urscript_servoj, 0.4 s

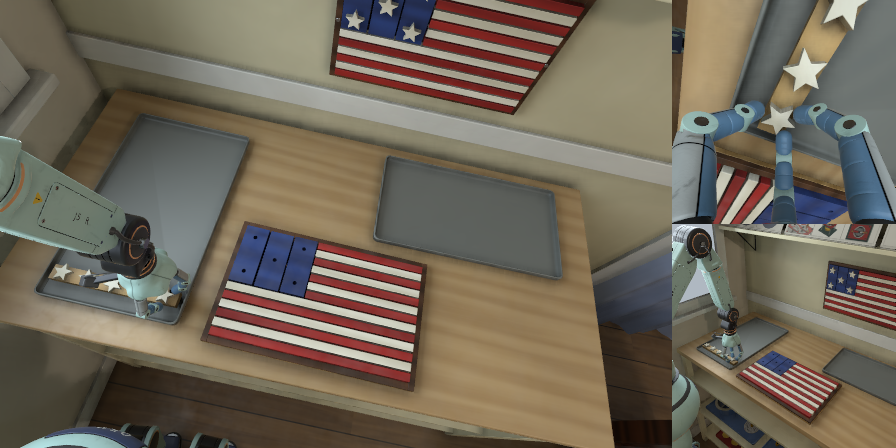R joints 2 31 131 0 14 4, 358 -16 874, 0 0 -100, 99 -13 0, 30, tips 0 -30 147, 17 10 146, -16 9 147. Torso joints 319. Base. Camera 160 -308 1647, 47 -3 -88, 14 -99 10
servoj([0.0435, 0.5408, 2.2876, 0.0069, 0.2414, 0.0759])
rq_move(202)
set_thumb([0.000, -0.030, 0.147])
set_index([0.017, 0.010, 0.146])
set_middle([-0.016, 0.009, 0.147])
set_torso([0.319])
set_base([0.000, 0.000, 0.0000])

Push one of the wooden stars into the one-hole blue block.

servoj([0.0477, 0.5454, 2.2850, 0.0353, 0.2335, 0.0238])
rq_move(210)
set_thumb([0.000, -0.026, 0.148])
set_index([0.014, 0.008, 0.146])
set_middle([-0.012, 0.009, 0.146])
